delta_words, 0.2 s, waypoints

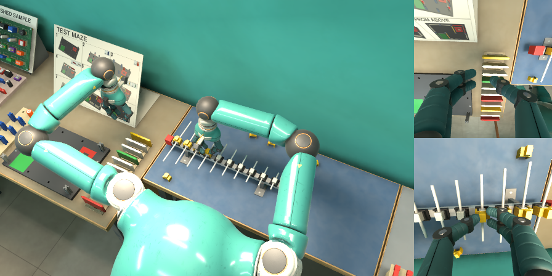R -60 1163 763, -5 100 2, -89 -6 45, 10, tips 0 -13 144, 12 14 147, -12 14 147. L -365 1093 870, 0 100 0, 88 0 -48, 24, tips 0 21 146, 12 -20 147, -12 -20 147. Base. Camera 1262, -4 82 57, 100 5 0

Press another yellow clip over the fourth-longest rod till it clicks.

R up 4 tipnear 1 cw 1 tipright 1 close 10t500510496i500491497m500492497 L down 1 away 1 tipaway 0 close 1t500501500i500501500m500500500 B500501500
